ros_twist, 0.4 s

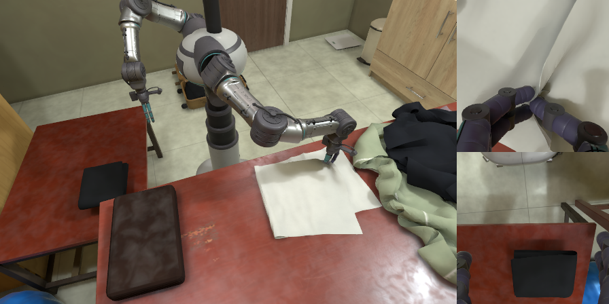R 273 40 861, 0 0 -100, 0 100 0, 83, tips 0 -50 96, 8 49 97, -8 49 97. L -266 426 778, 0 0 -100, 89 46 0, 0, tips 0 4 93, 8 -4 95, -8 -4 95. Camera 167 888 1472, -14 -66 -74, -95 29 -8

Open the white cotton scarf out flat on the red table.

right_twist: {linear: {x: 0.000, y: 0.000, z: 0.000}, angular: {x: 0.00, y: 0.00, z: 0.00}}
right_gripper: {position: 0.083}
right_thumb: {thumb_x: 0.000, thumb_y: 0.000, thumb_z: 0.000}
right_index: {index_x: 0.000, index_y: 0.000, index_z: 0.000}
right_middle: {middle_x: 0.000, middle_y: 0.000, middle_z: 0.000}
left_twist: {linear: {x: -0.107, y: -0.108, z: -0.011}, angular: {x: 0.00, y: -0.01, z: 0.37}}
left_gripper: {position: 0.000}
left_thumb: {thumb_x: 0.000, thumb_y: 0.000, thumb_z: 0.000}
left_index: {index_x: 0.000, index_y: 0.000, index_z: 0.000}
left_middle: {middle_x: 0.000, middle_y: 0.000, middle_z: 0.000}
